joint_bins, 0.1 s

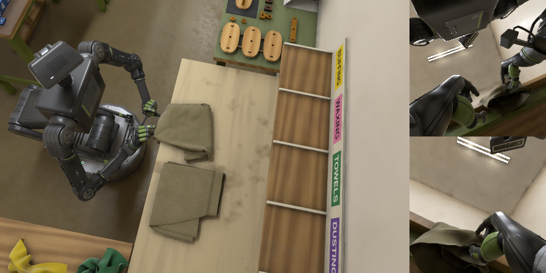R joints 17 36 -61 113 -126 -63 128, 410 -63 770, 90 31 31, -33 0 95, 17, tips 15 25 124, 15 69 125, 7 44 74, -10 40 66, -21 39 59. L joints 23 30 -74 83 -143 -93 138, 378 63 672, 75 -38 54, 58 0 -81, 24, tips 15 -20 124, 15 -74 126, 6 -44 74, -10 -40 66, -21 -39 60. Torso joints 130. Base. Camera 651 -554 2102, 0 35 -94, 98 18 7

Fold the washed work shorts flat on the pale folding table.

126 129 129 132 133 132 125 45 128 128 128 128 128 128 128 128 128 128 128 128 128 128 128 128 128 128 128 128 128 128 63 128 128 128 128 128 128 128 128 128 128 128 128 128 128 128 128 128 128 128
